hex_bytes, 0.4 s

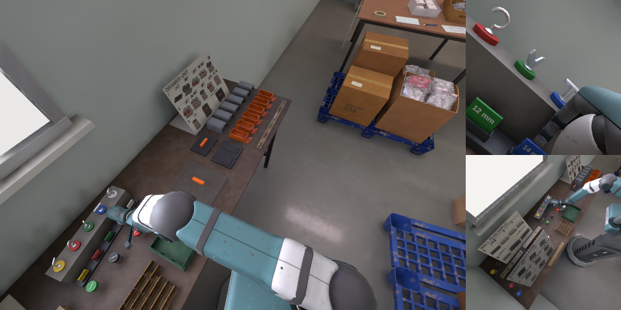R -473 863 285, -35 93 15, -85 -38 38, 6, tips 15 30 124, 15 60 127, 7 43 69. Base. Camera 910, 0 82 58, 100 0 0

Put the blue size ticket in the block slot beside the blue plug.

800800800800800800F047FF83A8028087AB7F98017FF822800800800
